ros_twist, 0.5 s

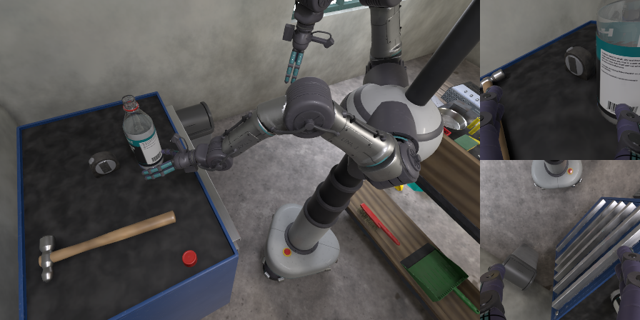R 276 6 280, 0 0 -100, 0 100 0, 83, tips 0 -50 96, 8 49 97, -8 49 97. L 536 287 122, 91 22 -35, 12 -95 -29, 83, tips 0 50 96, 8 -49 97, -8 -49 97. Camera 258 582 637, 13 -58 -80, -95 -30 6

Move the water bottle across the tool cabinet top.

right_twist: {linear: {x: 0.000, y: 0.000, z: 0.000}, angular: {x: 0.00, y: 0.00, z: 0.00}}
right_gripper: {position: 0.083}
right_thumb: {thumb_x: 0.000, thumb_y: 0.000, thumb_z: 0.000}
right_index: {index_x: 0.000, index_y: 0.000, index_z: 0.000}
right_middle: {middle_x: 0.000, middle_y: 0.000, middle_z: 0.000}
left_twist: {linear: {x: -0.007, y: -0.122, z: 0.009}, angular: {x: -0.39, y: -0.60, z: -0.20}}
left_gripper: {position: 0.083}
left_thumb: {thumb_x: 0.000, thumb_y: 0.000, thumb_z: 0.000}
left_index: {index_x: 0.000, index_y: 0.000, index_z: 0.000}
left_middle: {middle_x: 0.000, middle_y: 0.000, middle_z: 0.000}
